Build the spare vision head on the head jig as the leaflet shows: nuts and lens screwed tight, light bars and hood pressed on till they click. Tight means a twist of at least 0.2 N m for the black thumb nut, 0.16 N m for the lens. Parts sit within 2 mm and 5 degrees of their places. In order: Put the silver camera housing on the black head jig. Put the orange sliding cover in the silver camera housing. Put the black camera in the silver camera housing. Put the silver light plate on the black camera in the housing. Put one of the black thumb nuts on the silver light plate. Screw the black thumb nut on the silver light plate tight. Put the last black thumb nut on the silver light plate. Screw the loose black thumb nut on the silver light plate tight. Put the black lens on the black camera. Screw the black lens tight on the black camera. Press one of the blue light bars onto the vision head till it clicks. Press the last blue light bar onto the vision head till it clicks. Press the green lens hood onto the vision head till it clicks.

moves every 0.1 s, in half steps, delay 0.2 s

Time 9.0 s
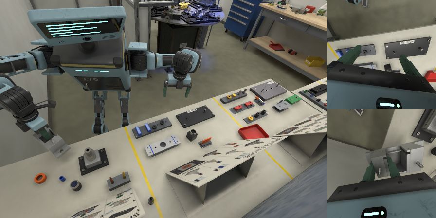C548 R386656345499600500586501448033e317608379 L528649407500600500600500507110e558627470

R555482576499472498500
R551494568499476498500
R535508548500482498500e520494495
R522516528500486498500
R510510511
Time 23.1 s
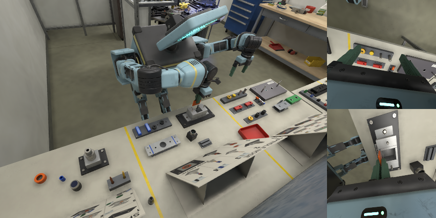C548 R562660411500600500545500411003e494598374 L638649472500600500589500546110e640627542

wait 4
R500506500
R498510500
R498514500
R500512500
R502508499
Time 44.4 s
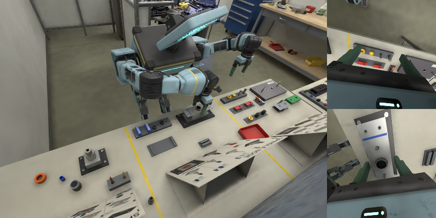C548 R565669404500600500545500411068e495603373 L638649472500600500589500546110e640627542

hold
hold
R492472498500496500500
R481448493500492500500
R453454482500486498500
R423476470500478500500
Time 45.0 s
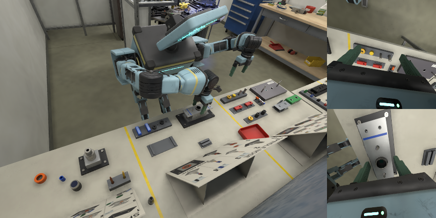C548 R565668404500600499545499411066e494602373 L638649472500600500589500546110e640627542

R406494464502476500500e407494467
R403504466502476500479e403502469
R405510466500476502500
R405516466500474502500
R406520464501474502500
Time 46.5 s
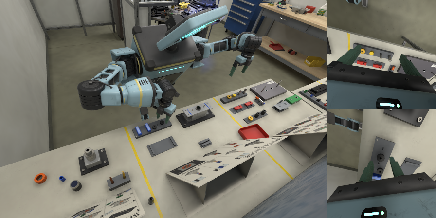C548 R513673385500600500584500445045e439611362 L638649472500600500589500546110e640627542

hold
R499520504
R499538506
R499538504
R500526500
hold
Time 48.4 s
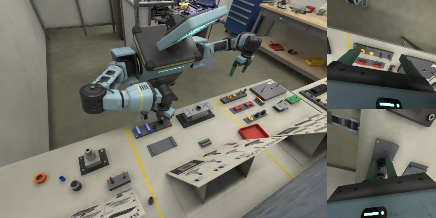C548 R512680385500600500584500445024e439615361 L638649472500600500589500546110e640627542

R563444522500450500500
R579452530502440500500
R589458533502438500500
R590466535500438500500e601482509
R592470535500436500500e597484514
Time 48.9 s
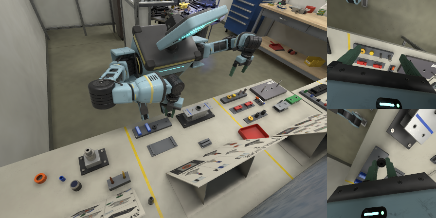C548 R522668389500600500596500472024e452607361 L638648472500600500589500546110e640627542

R594470536500436498500e596490520
R593472533500438498500e597496526
R595474534500438498500e593496532
R592478535500438500500
R588484534500442500500
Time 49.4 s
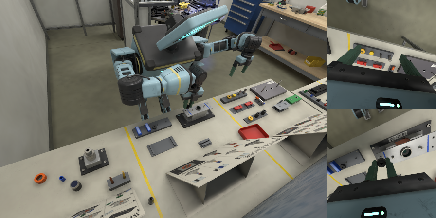C548 R549658400500600500593500536024e479604366 L638649472500600500589500546110e640627542

R579492530500446498500
R564506524499456498500
R546520516499466498500
R525526508500478500500
R508524502500490500500
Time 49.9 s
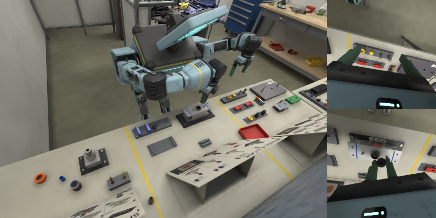C548 R572655408500600500563500578024e501606376 L638649472500600500589500546110e640627542

R500514500
hold
R500500500
hold
hold
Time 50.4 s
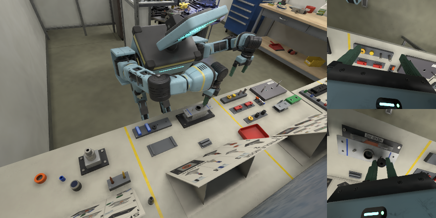C548 R575660409500600500555500584024e504609377 L638649472500600500589500546110e640627542

R500506500
R500512500500500498500
R500516500
R498518500
R500518500
R500516500
R500510500
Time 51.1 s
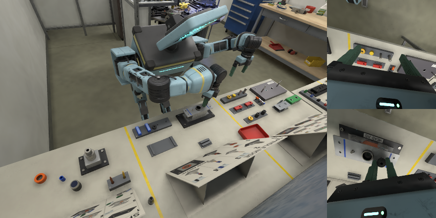C548 R575663409501600500555500584024e504611376 L638649472500600500589500546110e640627542

hold
hold
R500506500500546500500
R500506500500592500500e501484504
R500504500500610500500
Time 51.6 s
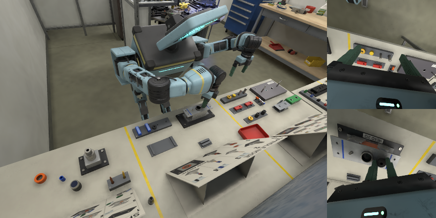C548 R575664409501600500558500582024e504611376 L638649472500600500589500546110e640627542

R500504500500612500500
R500504500500612500500
R502504500500612500500
R502504500500612500500e500478508
R502504500500612500500
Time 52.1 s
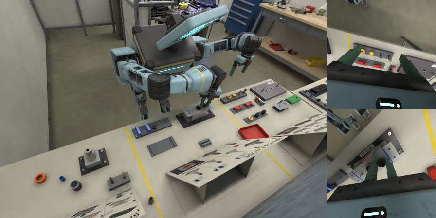C548 R575664409500600500600500494024e504607377 L638649472500600500589500546110e640627542

R502504500500612500500
R502504500500612500500
R502504500500612500500e501476511
R502504500500612500500
R502504500500612500500
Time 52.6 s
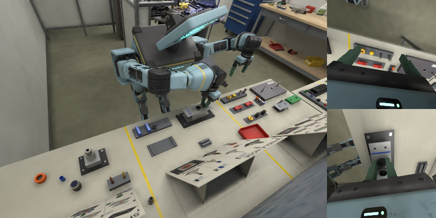C548 R575665409500600500546500411024e504602379 L638648472500600500589500546110e640627542

R500504500500612500500
R500504500500612500500e500472515
R500504500500612502500
R500502500500612502500
R500502500500610500500
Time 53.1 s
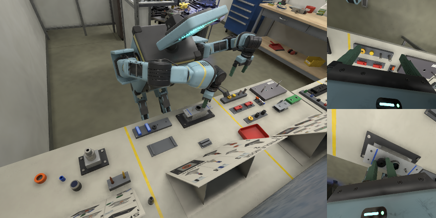C548 R575665409500600500446500416024e503595382 L638648472500600500589500546110e640627542

R500502500500610500500
R500502502500610502500e503466528
R500502502500610502500
R500502502500612500500
R500502502502612500500
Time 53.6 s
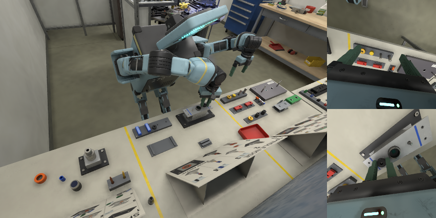C548 R575665409500600500400500503024e503587387 L638649472500600500589500546110e640627542

R500502502501604502514
R501502502500564502507
hold
R500498500
hold
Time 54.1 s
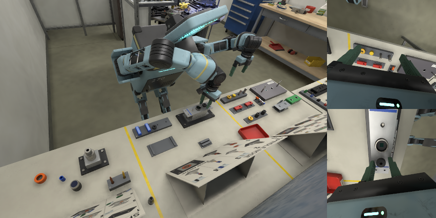C548 R575665409500600500433500574031e505580394 L638649472500600500589500546110e640627542

hold
hold
R500500500500452500500e495526470
R500502498500404498500
R501502496500388498500
R500500500500386500500
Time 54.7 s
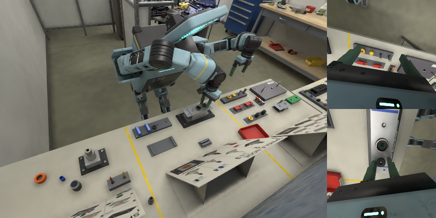C548 R575665410500600500423500564031e504582392 L638648472500600500589500546110e640627542

R500500500500384500500
R500500500500384500500
R500500498500386500500
R500500498500384500500
R500502500500384498500
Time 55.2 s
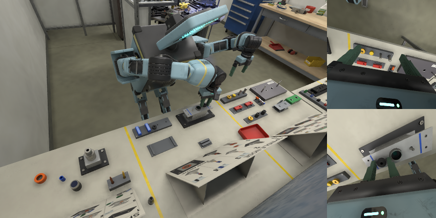C548 R575665409500600500407500463031e503592384 L638649472500600500589500546110e640627542

R500502500500384498500e499520489
R500500500500386500500
R500498500500386500500
R500500500500384500500
R500502500500384500500
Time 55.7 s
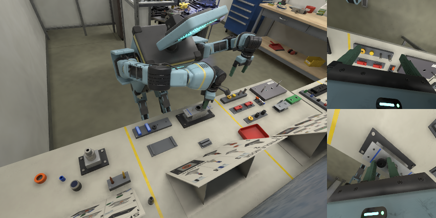C548 R575665409500600500488500401031e503599380 L638649472500600500589500546110e640627542

R500502500500384500500
R500500500500384500500e501518494
R500500500500384498500
R500500500500384500500
R500500500500384500500
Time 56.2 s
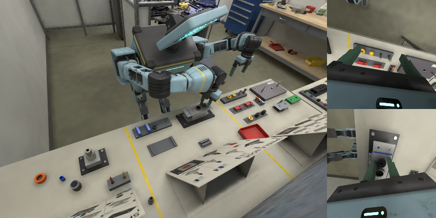C548 R575665409500600500582500443031e504606378 L638648472500600500589500546110e640627542

R500500500502384500500
R500500500500388500500e502502500
R500502498500392500500
R500500500500392500500e502502500
R500500500500388500500
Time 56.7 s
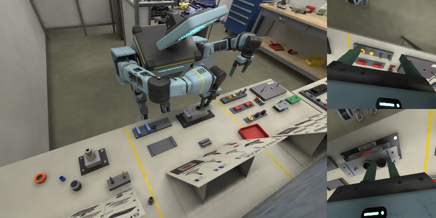C548 R575665409501600500589499545031e504610376 L638649472500600500589500546110e640627542

R500500500500386500500
R500502500500388500484
R500500500500422500500
R500500500500468500500
hold
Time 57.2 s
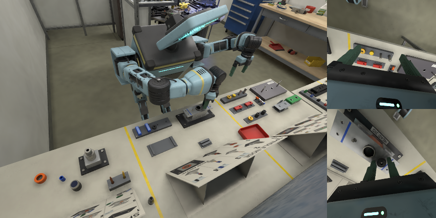C548 R575665409501600500506500600028e504613376 L638649472500600500589500546110e640627542

hold
hold
R498498500500548500500
R498498500500596500500
R500498500500616502500e497480503
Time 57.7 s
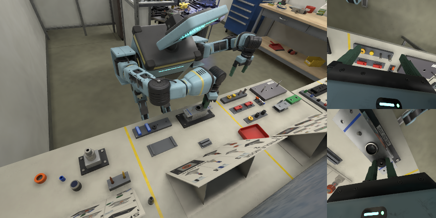C548 R575665409501600500495500600023e504614376 L638649472500600500589500546110e640627542

R500498500500616502500
R500498500500616500500
R500498500500616500500
R500498500500616502500e499478506
R500498500500616500500
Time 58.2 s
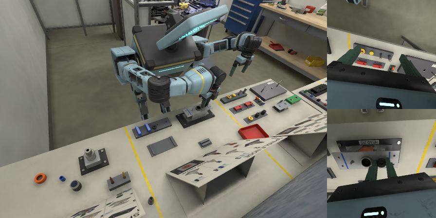C548 R575665409501600500585499552023e504610376 L638649472500600500589500546110e640626542

R500498500500616500500
R500498500500616502500
R501498502500616502500e500474510
R501498502500616500500
R502498500500616500500
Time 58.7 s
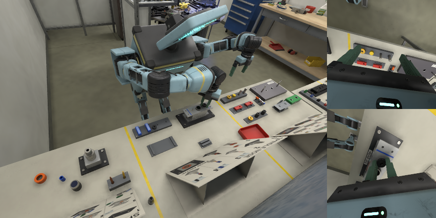C548 R575665409500600500586500449023e503605377 L638648472500600500589500546110e640627542

R502498500500616500500
R502498500500616500500e499472512
R502496500500616500500
R502496500500616500500
R502496500500616500500e500466518
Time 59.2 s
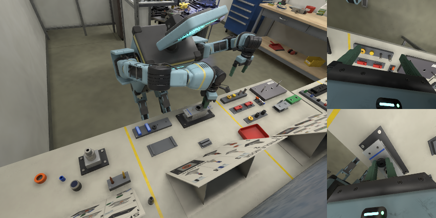C548 R575665409500600500495500400023e503599380 L638648472500600500589500546110e640627542

R502496500500616500500
R502496500500616500500
R502496500500616500500
R502496500500616500500
R502496500500616502500e504464532
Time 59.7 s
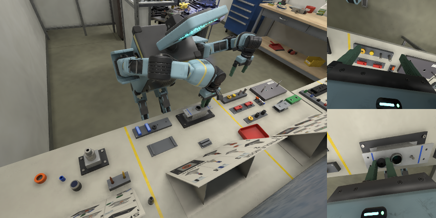C548 R575665409500600500409501458023e503590385 L638648472500600500589500546110e640627542

R501496502500616502500
R501496502500616500500
R500496502500608500514
R500496502500568500507
R500496500500524500500
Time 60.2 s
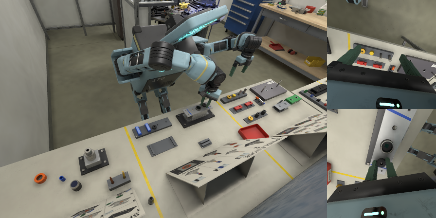C548 R575665409501600500420501560023e504582392 L638649472500600500589500546110e640627542

hold
hold
hold
R500500502
hold
hold
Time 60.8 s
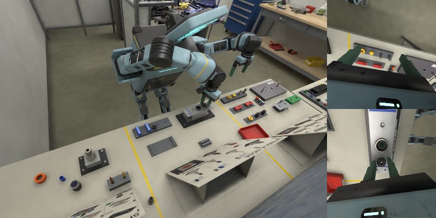C548 R575665409501600500434501575030e504579395 L638649472500600500589500546110e640627542

R500500500500452502500e498530468
R500500500500404500500e494560441
R499502496500386500500
R499502496500386500500
R500500500500386500500
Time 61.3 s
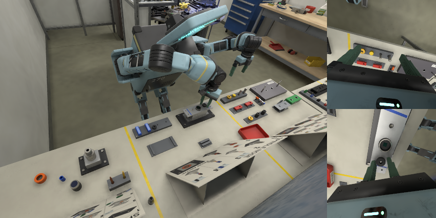C548 R575665410500600500412500547030e504585389 L638649472500600500589500546110e640627542

R500500500500384500500
R500502500500384500500
R500502500500386500500
R500500500500386498500
R500500500500384498500
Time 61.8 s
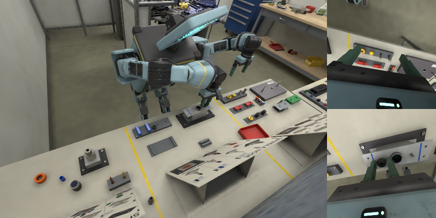C548 R575665409500600500417500445030e503595382 L638648472500600500589500546110e640627542

R500500500500384500500e500518492
R500500500500386500500
R500500500500386500500
R498502500500384500500
R500502498500384500500
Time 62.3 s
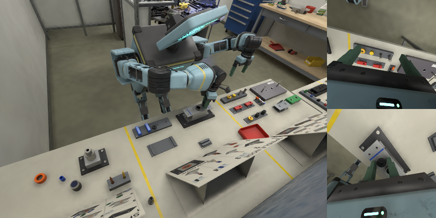C548 R575665409500600500509500400030e503602379 L638648472500600500589500546110e640627542

R500500498500384500500
R500500500500386500500
R500500502500386500500e499514496
R500502500500386500500
R500500500500388500500e502502500
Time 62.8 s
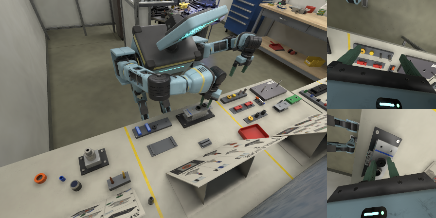C548 R575665409500600500592500461030e504609377 L638649472500600500589500546110e640627542

R500500500500388500500
R500500498500386500500
R500502500502384500500e502512499
R500500500500384500500
R500500498498384500500
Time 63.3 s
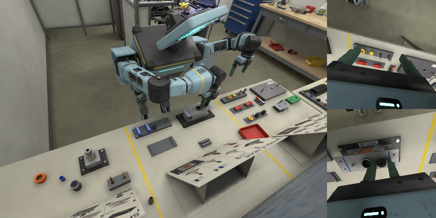C548 R575665409500600500579500561030e504611376 L638649472500600500589500546110e640627542

R500500500500390500484
R500502500500428500500
R500500500500472500500
hold
hold
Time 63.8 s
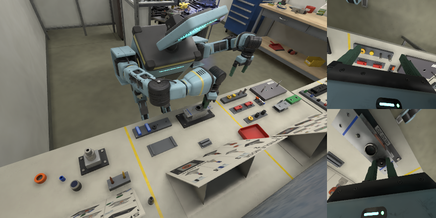C548 R575665409500600500495500600024e504615376 L638649472500600500589500546110e640627542

hold
R500500500500548500500
R500500500500596500500
R500500500500614500500e501480504
R500500500500616500500
R500500500500616500500
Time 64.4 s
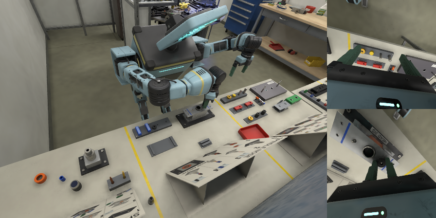C548 R575665409501600500528500596023e504614376 L638649472500600500589500546110e640627542

R500500500500614500500
R500500500500616500500
R500500500500616500500e497476505
R500500500500616500500
R500500500500616502500
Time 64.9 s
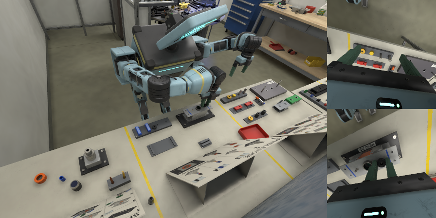C548 R575665409501600500595499531023e504610376 L638649472500600500589500546110e640626542

R500500500500614500500
R500500500500616500500
R500500500500616500500e500472510
R500500500500614500500
R500500500500614500500
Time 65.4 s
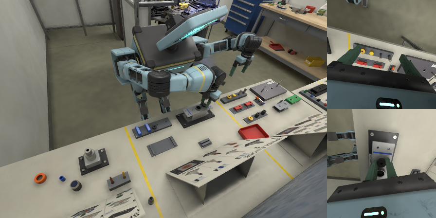C548 R575665409500600500564500423023e503604378 L638648472500600500589500546110e640627542

R500498500500616502500
R500498500500616500500
R502498500500616500500
R502498500500616500500e501468519
R501498502500616500500
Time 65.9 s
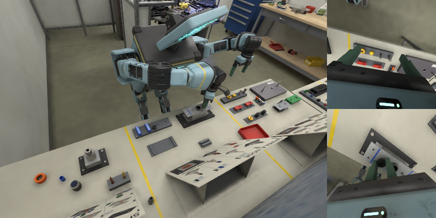C548 R575665409500600500463500407023e503597381 L638649472500600500589500546110e640627542

R501498502500616500500
R501498502500614500500
R500498502500614500500
R501498502500616500500e503464530
R501498502500616500500
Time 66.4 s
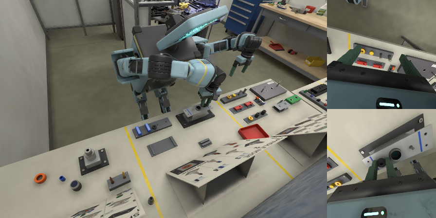C548 R575665409500600500401500489023e503589386 L638648472500600500589500546110e640627542

R501498502500608500514
R501498502500566500508
R501498502502524500500
hold
R499500498
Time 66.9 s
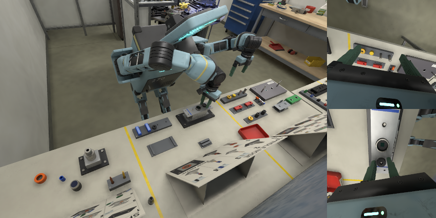C548 R575665409501600500432501573031e504581393 L638649472500600500589500546110e640627542

hold
hold
hold
R500500500500452500500
R500500500498404500500e497540462
R500500498500386500500
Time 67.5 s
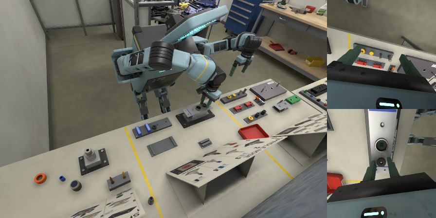C548 R575665409500600501433500575031e504582393 L638649472500600500589500546110e640627542

R499502498500386500500
R500502500500384500500
R500500502500384500500
R500500498500386498500
R500502498500386498500
